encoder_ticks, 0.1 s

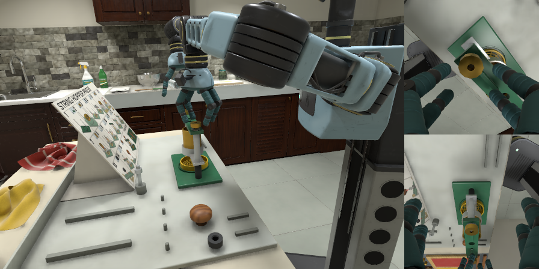R joints 114 22 -100 67 -55 93 23, 527 -71 241, -10 24 -97, -92 -38 0, 112, tips 18 -66 131, 19 66 131, -19 66 131, -19 -66 131. L joints 112 44 -92 109 -71 97 47, 425 145 203, 0 0 -100, 95 -32 0, 47, tips 19 32 131, 19 -32 131, -19 -31 131, -19 31 131. Torso joints 659. Base. Camera 295 754 377, 19 -92 -34, -98 -18 -4
3347,2301,913,2809,1417,3101,2310,112,18,-66,131,19,66,131,-19,66,131,-19,-66,131,3323,2551,998,3284,1240,3154,2582,47,19,32,131,19,-32,131,-19,-31,131,-19,31,131,659,0,0,2048

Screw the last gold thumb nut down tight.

3347,2301,913,2809,1417,3101,2310,112,18,-66,131,19,66,131,-19,66,131,-19,-66,131,3335,2540,977,3261,1244,3144,2844,47,19,32,131,19,-32,131,-19,-31,131,-19,31,131,659,0,0,2048
